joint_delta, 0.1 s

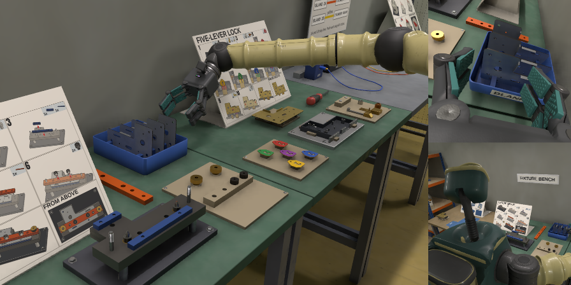R joints 81 48 89 66 148 66 93, 914 -272 110, 5 85 -52, 100 -6 0, 83. Torso joints 631. Camera 186 718 594, 47 -77 -42, -84 -54 5

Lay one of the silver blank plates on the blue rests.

R502500496504496494505500
